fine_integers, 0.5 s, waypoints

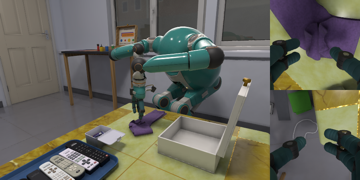R 416 16 127, -1 0 -100, 94 33 0, 27, tips 0 -22 145, 12 22 146, -12 21 146. L 585 294 77, -2 -12 -99, 23 96 -12, 44, tips 0 31 145, 12 -30 146, -12 -30 146. Base. Camera 965 977 413, -45 -85 -27, -88 48 -3
41593,1641,12741,-18150,-25591,43,2662,0,-2226,14544,1152,2163,14631,-1151,2130,14626,58469,29404,7655,-3685,-31087,1938,4432,0,3122,14542,1151,-3013,14643,-1151,-3025,14626,0,0,0

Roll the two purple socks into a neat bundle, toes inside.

41600,1643,12711,-18153,-25590,49,2670,0,-2245,14522,1152,2146,14623,-1151,2195,14630,59387,37301,7759,-3633,-30844,3404,4409,0,3172,14528,1152,-3080,14633,-1151,-3081,14636,-7,8,0
